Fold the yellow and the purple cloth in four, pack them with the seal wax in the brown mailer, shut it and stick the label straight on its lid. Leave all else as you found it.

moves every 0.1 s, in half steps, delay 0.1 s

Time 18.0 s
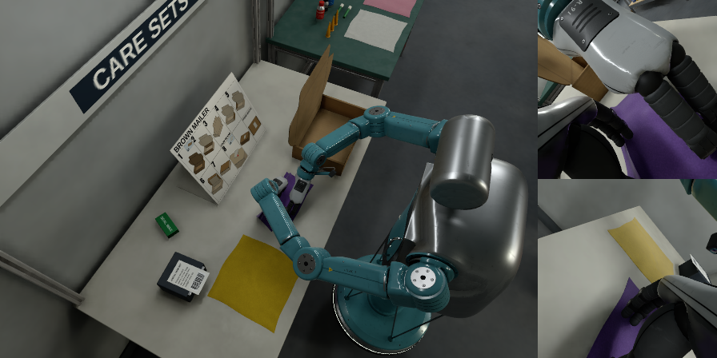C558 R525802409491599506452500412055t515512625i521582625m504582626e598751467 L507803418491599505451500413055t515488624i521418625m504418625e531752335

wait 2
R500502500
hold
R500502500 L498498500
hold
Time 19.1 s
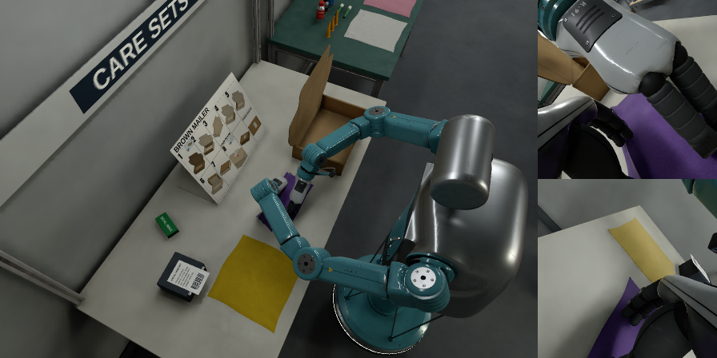C558 R525803409490599506452500412055t515512625i521582625m504582626e598752467 L507803418491599505451500413055t515488624i521418625m504418625e531752335

R500508500 L500510500
R498508500 L500510500
R498508500 L500510500
R500508500 L500508500
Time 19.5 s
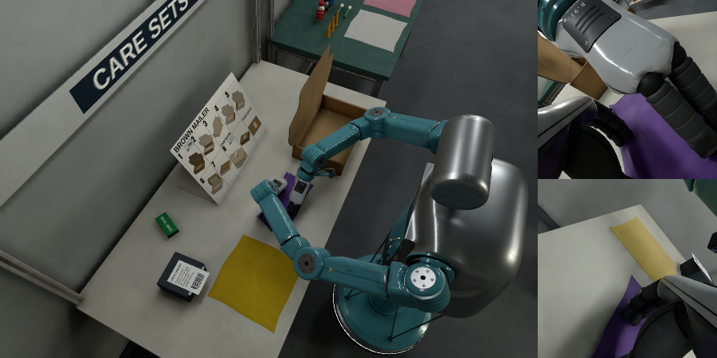C558 R525804409490599506452500412055t515512625i521582625m504582626e598752467 L507804418491599505451500413055t515488624i521418625m504418625e531753335

L498508500i501500500
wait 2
Rt501500500
Rt501505500i500495500m500495500 Lt500494500i500505500m500505500
L500510498
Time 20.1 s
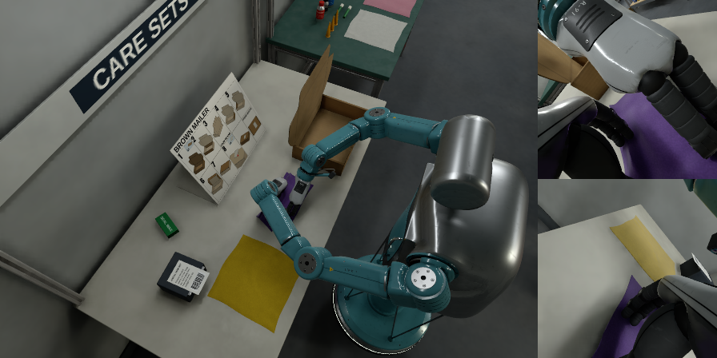C558 R525804409490599506452500412055t515511625i521582625m504582626e598753467 L507804418491599506451501413055t515489624i521419625m504418625e532753335

R500510502t500505500i500495500m500495500
Rt500505500i500495500m500494500 Lt500496500i500505500m500504500
Ri500495500 L498512498t500496500m500504500
Rt501505500i500495500m500494500 Li500505500m500504500
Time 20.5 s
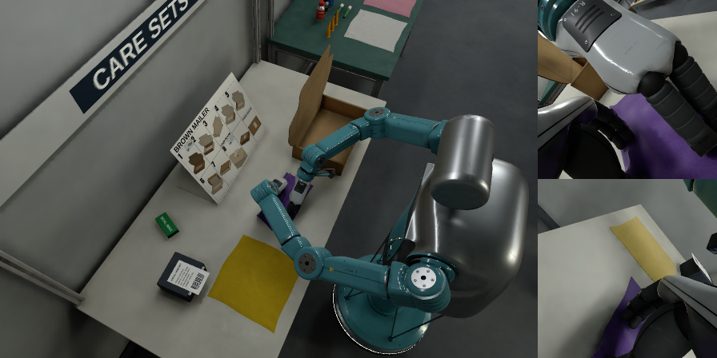C558 R525804409490599506452500412047t515514625i521577625m504576626e598753467 L507804418491599506451501413045t515483624i521422625m504423625e532753335

Rt501505500i500495500m500494500 Lt500496500m500504500
Rt501505500i500495500m500494500 Li500504500m500504500
Rt501505500i500495500m500494500 Lt501496500i500504500m500504500
Rt501506500i500495500m500494500 L498510496t501496500m500504500
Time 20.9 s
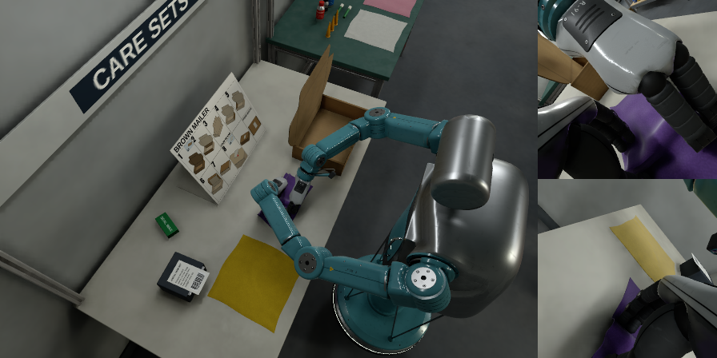C558 R525804409490599506452500412038t514517625i521572625m504569626e598753467 L507804419491599506451501413038t515480624i521425625m504428625e532753336

R500510500t501506500i500495500m500494500 Li500504500m500504500
Rt501506500i500495500m500494500 L498512496t500496500i500504500m500504500
Rt501506500i500495500m500494500 Lt500496500m500504500
R500508502t501507500i500495500m500494500 Lt500496500i500504500m500504500
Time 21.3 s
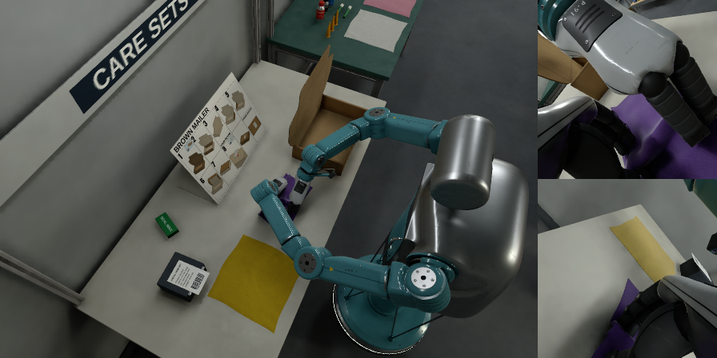C558 R525804409490599506452500412027t514521625i521566625m504561626e598753467 L507804418491599506451501413031t515477624i521428625m504433625e532753336

Rt501507499i500495500m500494499 Lt500496500m500504500
R500510500t501507499i500495500m500494499 Lt500496500i500503500m500504500
R500510500t501507500i500495500m500494500 Lt501496500i500503500m500504500
Ri501495500m500495500 Lt501496500i500503500m500504500
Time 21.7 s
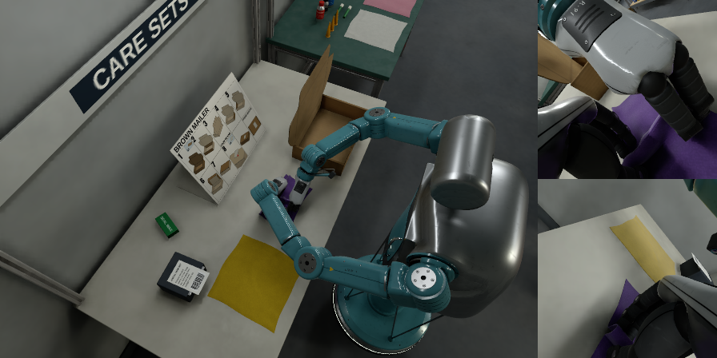C558 R525804409490599506452500412014t515527624i521560625m504554625e598753467 L507804418491599506451501413023t514473624i521431625m504438625e532753336

Rt500505500i501495500m500495500 Lt501496500m500505500
Rt500507499i500495500m500495499 Lt500496500i500503500m500505500
Rt500507499i500495500 Lt500496500m500505500
Rt501507500i500495500 Lt500495500i500503501m500505500
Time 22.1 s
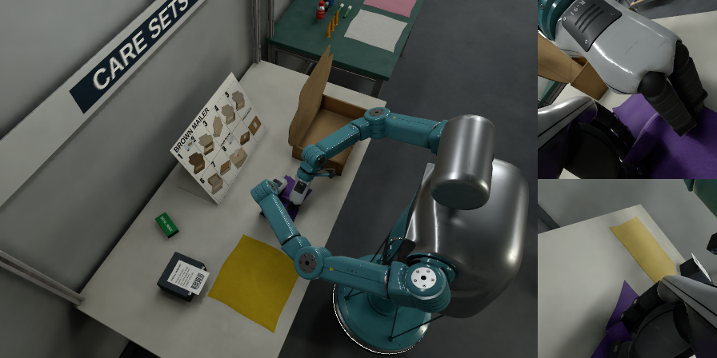C558 R525804409490599506452500412004t514532625i521554625m504549626e598753467 L507804418491599506451500413015t515469624i521434625m504443625e532753336

Rt501502500i500495499 Lt501495500m500505500
Rt502509498i499495498m500496498 Lt501495500i501503501m500506500
Rt503521492i498487494m501492496 L498512496t500494500i501505500m500506499
Rt504532486i498480490m501488493 Lt500494500i500506500m500507499
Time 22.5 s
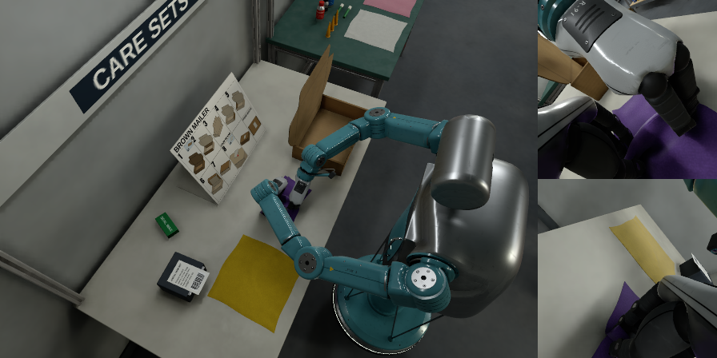C558 R525804409490599506452500412001t514533625i521550626m504548626e598753467 L507804419491599506451501413008t515465625i521437626m504447626e532753336

Rt505535484i498478489m502487493 L498512496t500498499i500506500m501503499
Li500506500
Li500507499
R500510502 Lt500489497i500505498m500505497
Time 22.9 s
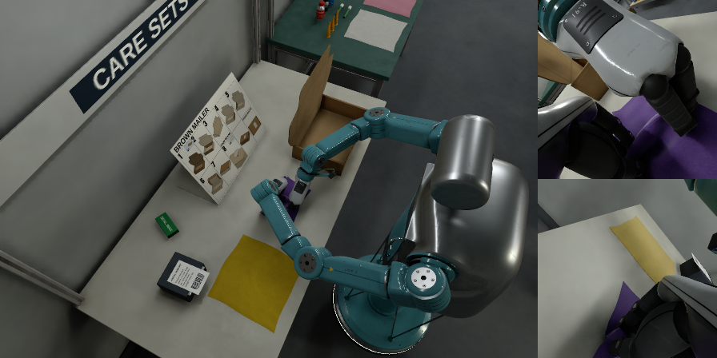C558 R525804409490599506452500412000t514534625i521548625m503548626e598753467 L507804419491599506451501413005t515466625i521443626m504449627e532753336

Lt502477493i499511495m500509496
R500508500 L498510496t503466485i499517491m501512493
R500486500 L498488494t504465483i498519490m501513492
R500458498 L500460492498498500500i497518491m501514493
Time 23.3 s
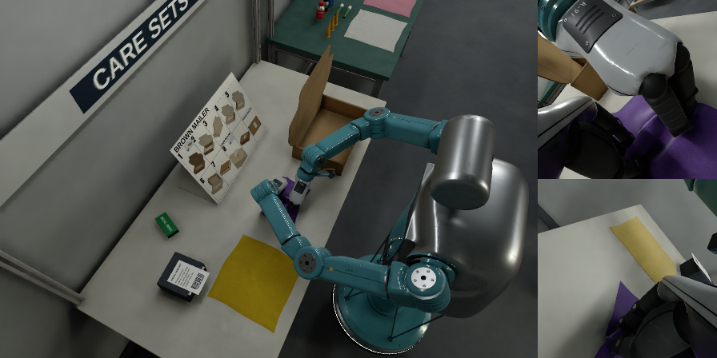C558 R525804409490599506452500412000t515535624i521548625m503548626e598753467 L507804418491599506451500413000t516463625i523446625m504449626e532753335

R498426496500500502500t505534484 L502430494500498502500i494516492m499513493
R500412498 L502412494500500504500t501467484
R498408494502500504500 L501408490502500506500i500518491
R493410488502500506500 L499408482502498506500
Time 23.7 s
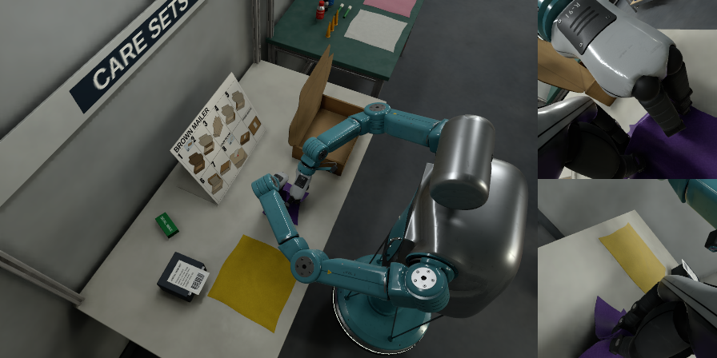C558 R524791408489599506452500412000t515536624i521548625m503547626e596747469 L507791417489599505452499412000t517462624i517446624m505451626e528749332

R488422467502500506500 L492418462502498504500
R487436445502498504500e462462474 L485430441502498504500
R484446425502496504500 L480444423502498504500
R481454413502496504500 L479452413502496502500e485484421
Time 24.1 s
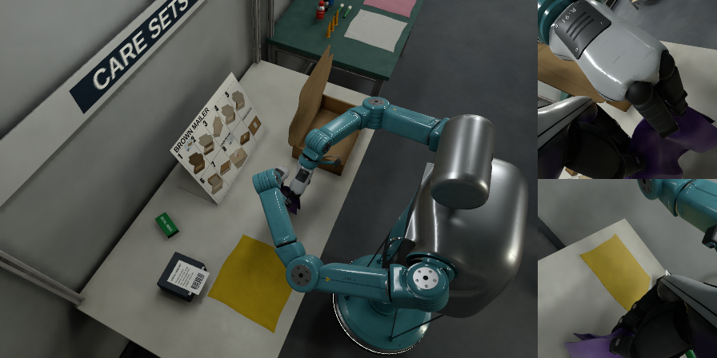C558 R522775402485599508452500412000t515536624i521548625m503547626e591739467 L505774410485599507453499412000t518462624i518446624m505451626e524744323

R479458407502496504500 L477458409500496502500e489484418
R477456405502496504500 L475460405500496502500
R475458405500496502500 L477462405500496502500
R477462407500496504500 L479462407502496502500
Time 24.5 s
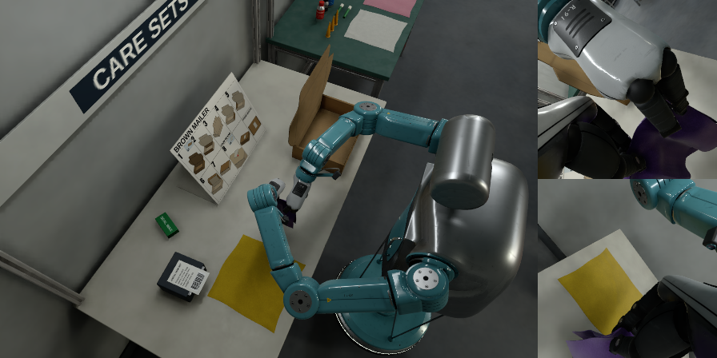C558 R518765383483598509455501411000t515536624i521548625m503546626e580733453 L500764390482598508456499410000t518462624i518446624m505451626e522741306

R484476437 L486474437
R495492474500498502500 L495488474
L498498500498500500500
hold
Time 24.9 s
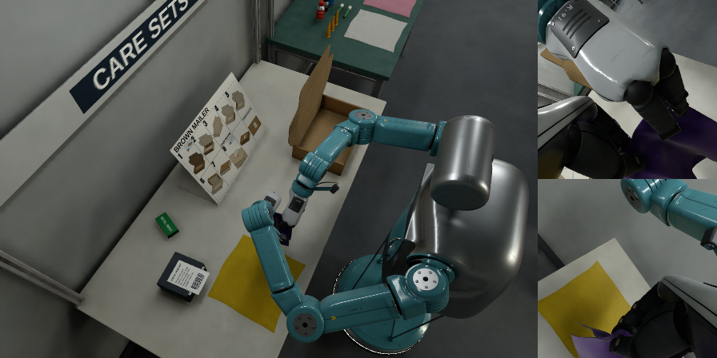C558 R514759369481598509457500410000t515536624i521548625m503546626e574728442 L498758377481598509458500409000t518462624i518446624m505451626e523739295

R500500500 L500502500
hold
hold
R500498502
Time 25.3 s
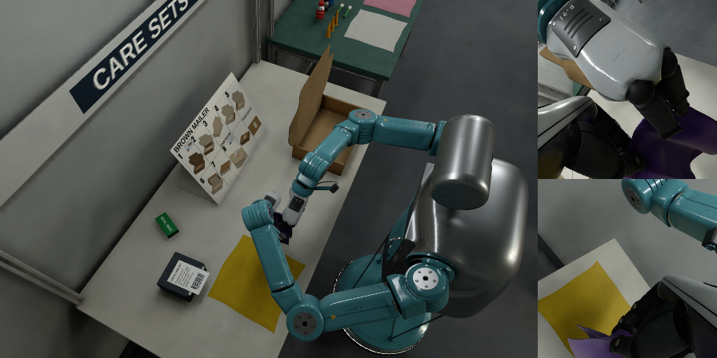C558 R514760370481598509457500410000t515536624i521548625m503546626e574729442 L497758377481598508458499409000t518462624i518446624m505451626e522739296

R500498500
hold
hold
hold
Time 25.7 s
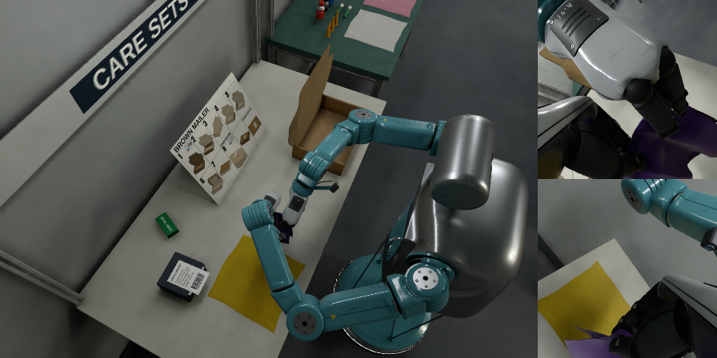C558 R514759370481598509457500410000t515536624i521548625m503546626e574729442 L497758377481598508458499409000t518462624i518446624m505451626e522739296

hold
hold
hold
hold
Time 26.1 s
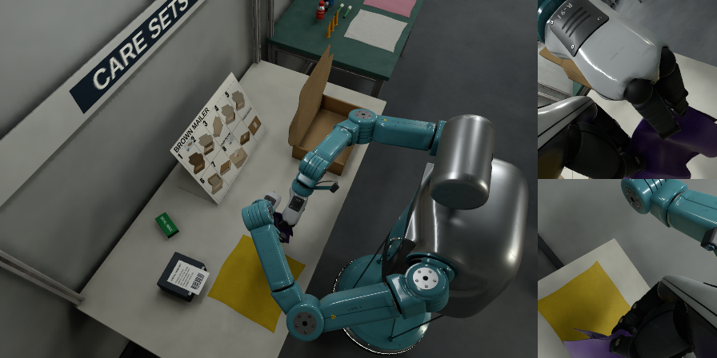C558 R514759370481598509457500410000t515536624i521548625m503546626e574729442 L497758377481598508458499409000t518462624i518446624m505451626e522739296

hold
hold
hold
hold
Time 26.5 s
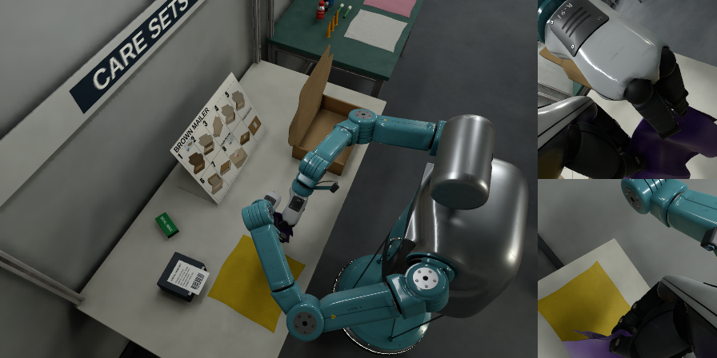C558 R514759370481598509457500410000t515536624i521548625m503546626e574729442 L497758377481598508458499409000t518462624i518446624m505451626e522739296

hold
hold
hold
hold
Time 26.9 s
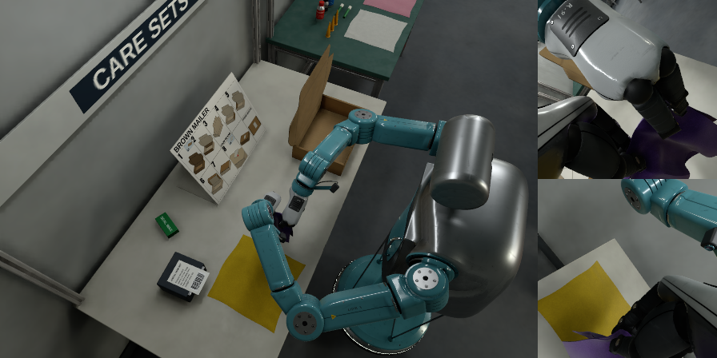C558 R514759370481598509457500410000t515536624i521548625m503546626e574729442 L497758377481598508458499409000t518462624i518446624m505451626e522739296

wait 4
B500496500
B499488500
B499477500
B498466500
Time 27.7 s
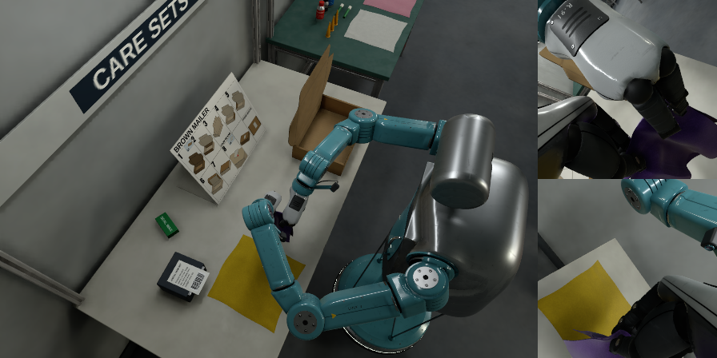C558 R515759371481598509457500410000t515536624i521548625m503546626e575729444 L498759379481598508458499409000t518462624i518446624m505451626e524739298

B498457500
B498449500
B498443499
B497438499
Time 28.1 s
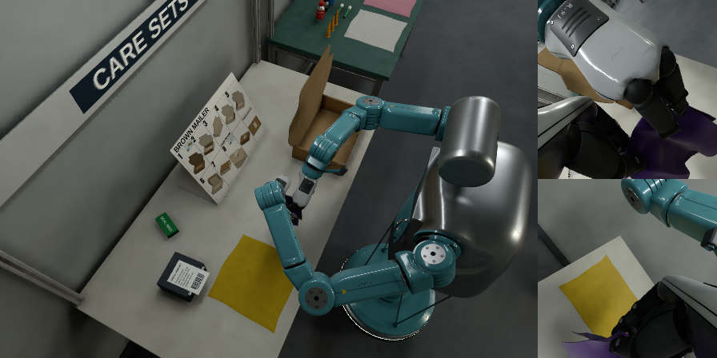C558 R524759387481598509457500410000t515536624i521548625m503546626e584728460 L507758395481598508458499409000t518462624i518446624m505451626e532739314

B497435500
B497434500
B497435500
B497438500
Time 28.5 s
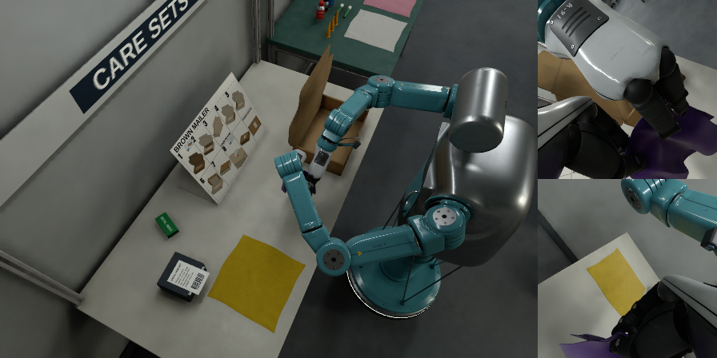C558 R537759413481598509457500410000t515536624i521548625m503546626e597729485 L520758420481598508458499409000t518462624i518446624m505451626e545739339

B497442500
B497448500
B498455500
B499463500
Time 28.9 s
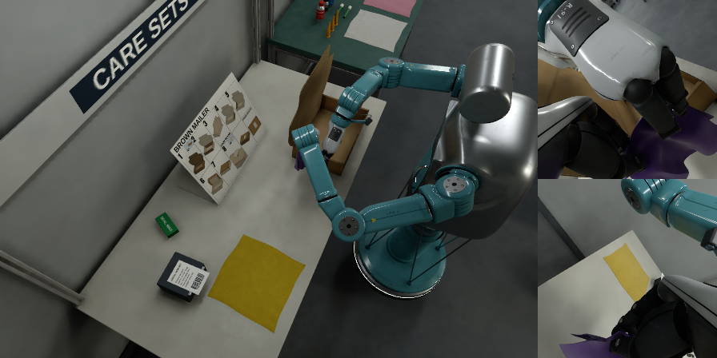C558 R549759436481598509457500410000t515536624i521548625m503546626e609729508 L532758443481598508458499409000t518462624i518446624m505451626e557739362

B499473500
B499484500
hold
hold
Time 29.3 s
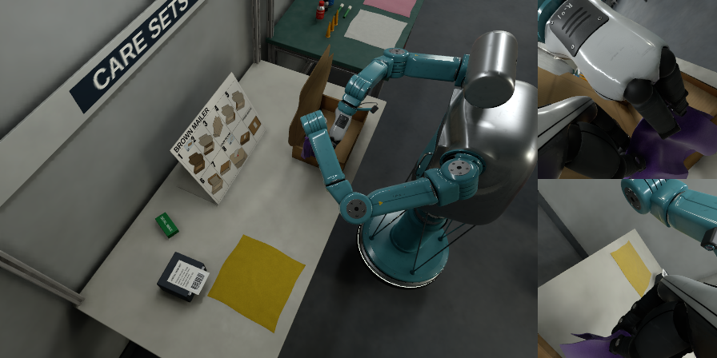C558 R555759447481598509457500410000t515536624i521548625m503546626e615729519 L538758455480598508458499409000t518462624i518446624m505451626e563739373

hold
hold
hold
hold
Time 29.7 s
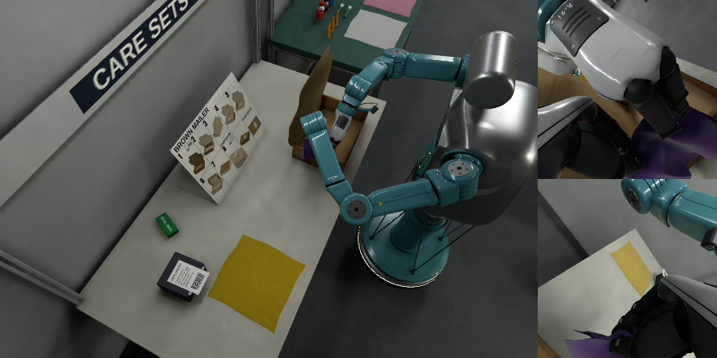C558 R555759447481598509457500410000t515536624i521548625m503546626e615729519 L538758454481598508458499409000t518462624i518446624m505451626e563739373

hold
hold
R500504506 L500504506
R504524532502500504500 L506524530502500502500
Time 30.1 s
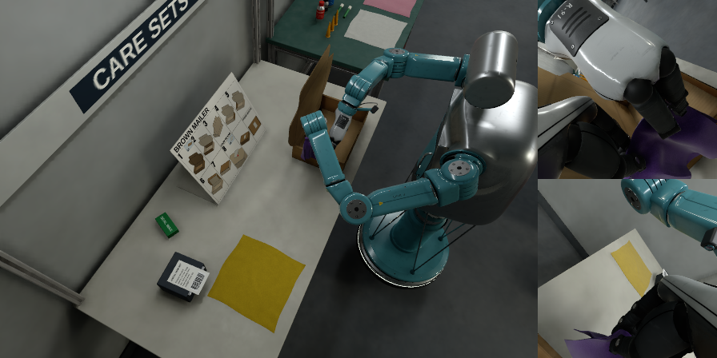C558 R555759447481598509457500410000t515536624i521548625m503546626e615729519 L538758454481598508458499409000t518462624i518446624m505451626e563739373

R510546564502500506500 L511546557504500506500
R514554577502500506500 L514556573504500506500
R516554573502500506500 L516556573502500506500
R520552565 L520552565502498504500
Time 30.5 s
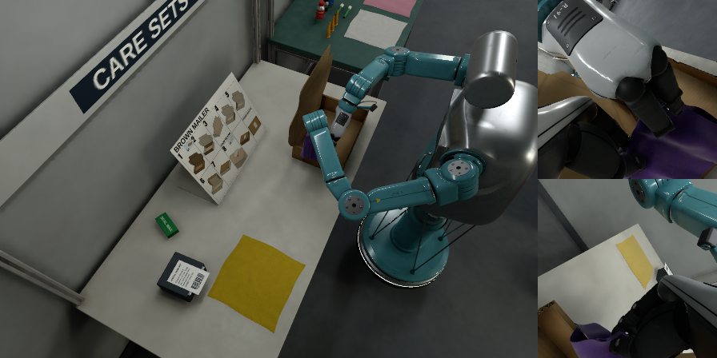C558 R557767458478597511457500410000t515536624i521548625m503546626e620734529 L540766464478597510457500409000t518462624i518446624m505451626e564744379

R522552565 L523552561
R526552565 L526552563
R530554562 L528552563
R529552560 L530548562
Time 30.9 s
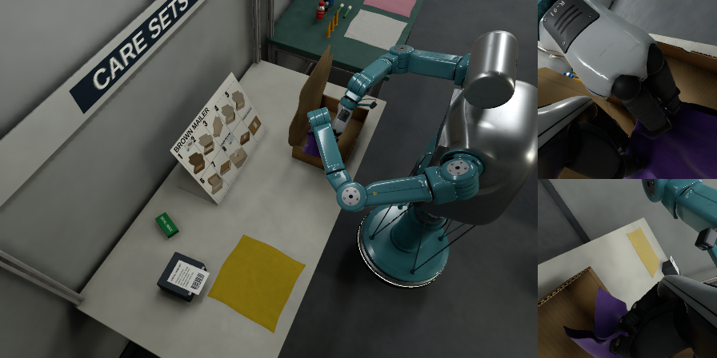C558 R561778472476596511457500410000t515536624i521548625m503546626e629741540 L544778478477597510458500409000t518462624i518446624m505451626e565749388

R527548561e548516541 L530546562
R527544561e550512541 L530544564500500502500
R530542562498500500500e554514539 L530542564498500502500
R530540562e558514537 L530540562
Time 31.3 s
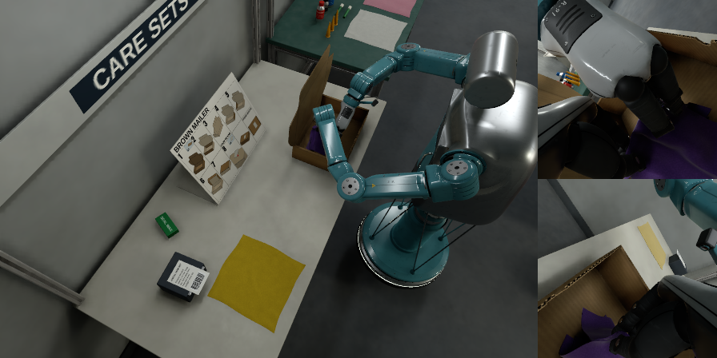C558 R567788485476596511457499410000t515536624i521548625m503546626e640746549 L551788492476597510458499409000t518462624i518446624m505451626e568753399

R530538564498500502500e558512535 L528538563498500502500
R527536561496500502500e556510531 L527536559496500502500
R525534557 L527532555
R523528551498500500500 L523528549498500502500
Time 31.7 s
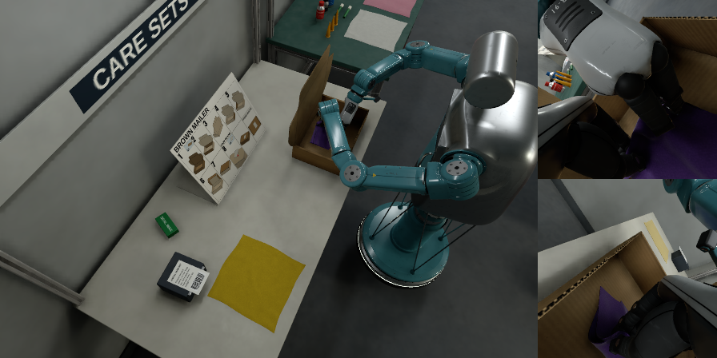C558 R574797498475596509457497410000t515536624i521548625m503546626e652749556 L557796505475597508458497409000t518462624i518446624m505451626e573755412

R520524541498500500500 L518524541498500502500
R509514526 L511514523
L504504508
hold
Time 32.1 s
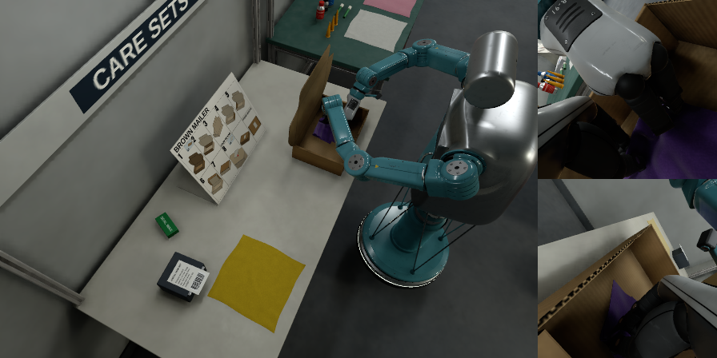C558 R578802506474596507457495410000t515536624i521548625m503546626e660749559 L561801513474596506458495409000t518462624i518446624m505451626e577754421

R500498498
hold
hold
hold
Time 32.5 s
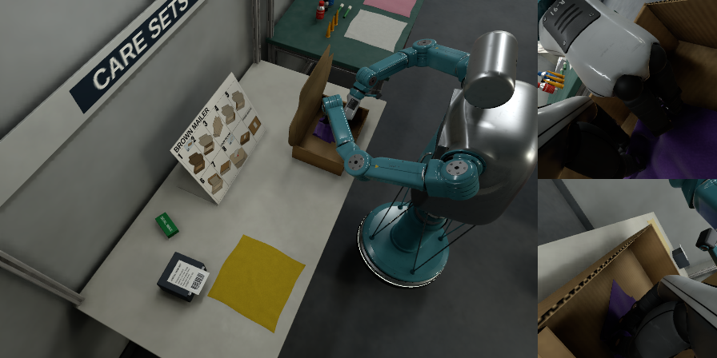C558 R578802506474596507457496410000t515536624i521548625m503546626e660749559 L561801513474596506458495409000t518462624i518446624m505451626e577754421

R500500498 L498500498
hold
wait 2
R500498498498500502500t503529487i498483492m502493495 L500500502t501472487i502516493m500509495
R502498498t501513495i500499498m500507499 Lt499489495i502504498m499494500
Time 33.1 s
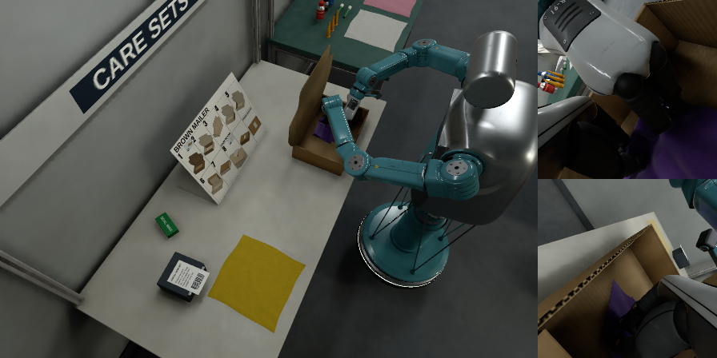C558 R577801506474596507457495410000t515536624i521548625m503546626e660749559 L560801513474596506458495409000t518462624i518446624m505451626e577754420

R502498498t500492499i500517501m500519500 L500500502500502502500t497510500i502487501m499484500
R502496498t500485500i500522501m500523501 Lt496518500i501481501m498474501
R500494498t500480501i499519500m501518500 L500498500t497522501i501480501m499480499
R500490500t500488501i500513500m501511500 L500494500t499513500i501490500m500490499
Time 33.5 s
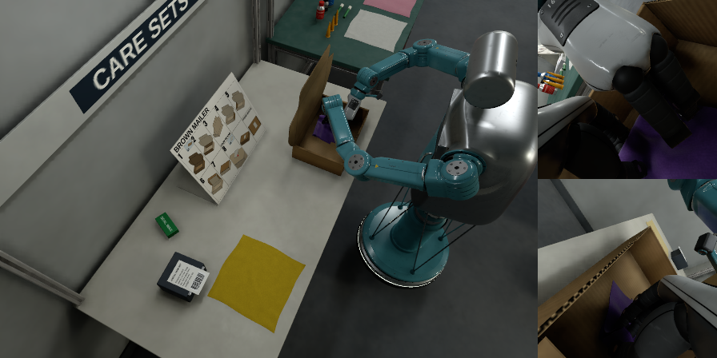C558 R578801505474596507457494410023t516527624i521566626m503566626e660749559 L560801513474596507458495410025t515472624i521432625m504431626e577754421

R502480502500498500500t500496500i500505499 L500480500t500504500
R504466502i500502500m500502500 L502466500i500501500m500501500
R506452502 L502452494
R506444502502500500500 L499444482
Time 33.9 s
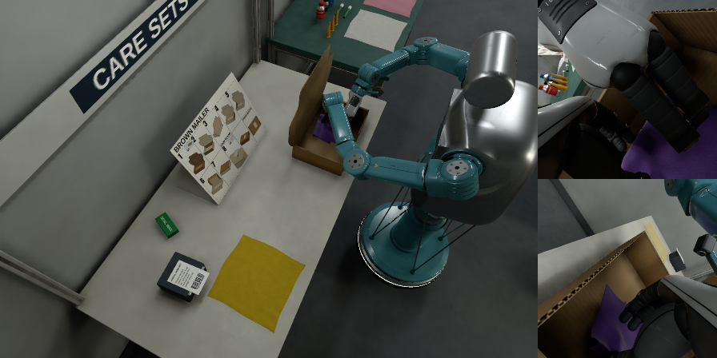C558 R578795506473596507457494410038t516520624i521573625m504573625e660748560 L561796513474596507457495410039t515480624i521426625m504426625e576753420

R510440501504500498500 L492438464502500498500
R516440499504502498500 L489440449504498498500e469486446
R518444499502510496500 L489444439506490496500
R514452499498520496500 L492450434504480494500
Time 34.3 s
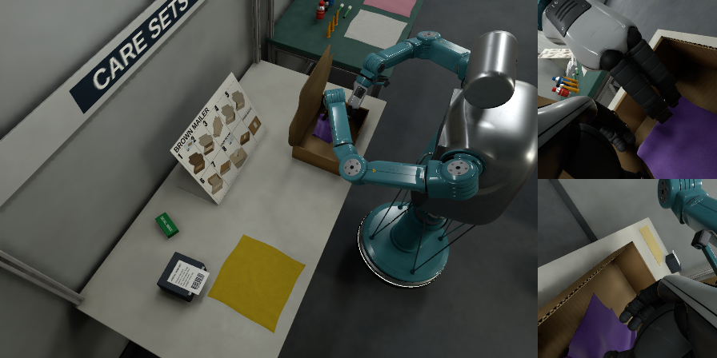C558 R581783506474596509456497410038t516520624i521573626m504573625e660742562 L559783505474596508459497409038t515480624i521427625m504427625e571750413

R510466499494538496500 L498464434504462492500
R508478502492554494500 L502476436503446490500
R508482502490564495500 L506484434505436488500
R506484502488566495500 L506486434505434488500
